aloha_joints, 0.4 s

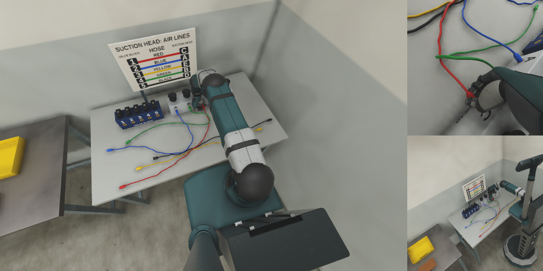R joints -2 79 55 46 -101, 673 -16 52, 13 -59 -80, -18 78 -60, 10, tips 18 36 124, 24 62 125, 5 59 125. Torso joints 815. Base. Head -15 62. Camera 2 157 928, 45 -12 -88, -25 -97 0
[-0.033, 1.380, 0.960, 0.803, -1.760, 0.10, 0.018, 0.036, 0.124, 0.024, 0.062, 0.125, 0.005, 0.059, 0.125, 0.815, 0.000, 0.000, 0.000, -0.256, 1.086]

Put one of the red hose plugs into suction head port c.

[-0.034, 1.369, 0.966, 0.807, -1.759, 0.00, 0.014, 0.055, 0.116, 0.022, 0.051, 0.121, 0.005, 0.048, 0.121, 0.815, 0.000, 0.000, 0.000, -0.256, 1.086]
